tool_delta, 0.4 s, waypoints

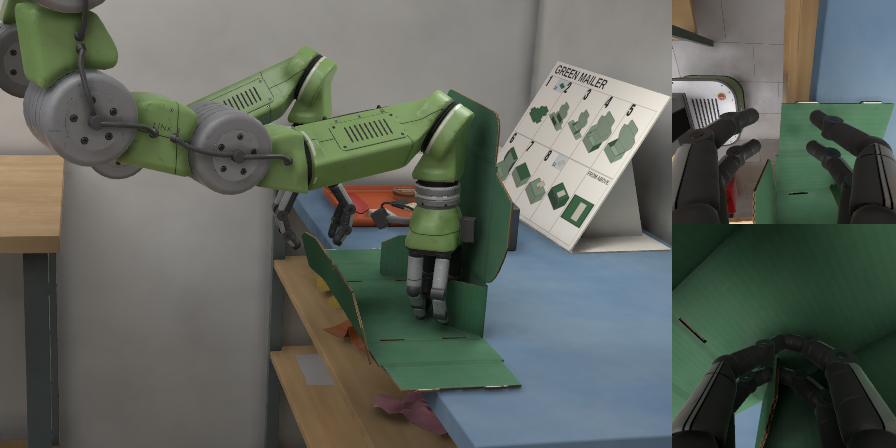R 159 514 1423, 5 100 -1, 35 -1 94, 0, tips 18 -3 145, 18 6 145, -18 -5 141, -18 -18 142. L -9 496 1698, 8 100 2, 97 -8 21, 51, tips 18 33 147, 18 -34 147, -18 -33 146, -18 33 146. Base. Camera 531, 1 27 96, 100 -5 0

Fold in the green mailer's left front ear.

R500496518501501500500t500529480i500458468m500471477r500532483 L490436496501500500473t500483497i500521496m500520496r500480496 B500500500
